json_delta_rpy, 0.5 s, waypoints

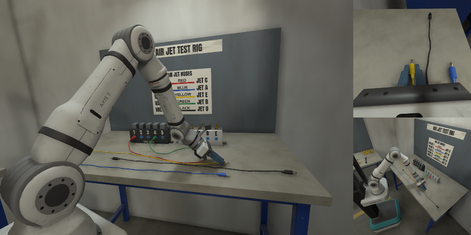R 619 -175 17, 36 -67 -66, -88 -47 0, 13. Base. Camera -58 -398 370, 82 53 -21, 53 -85 -6

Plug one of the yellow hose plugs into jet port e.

{"arm": {"position": {"x": 30.6, "y": 16.3, "z": 43.0}, "rotation": {"roll": -2.9, "pitch": -1.7, "yaw": 19.2}, "grip": 0.00}}
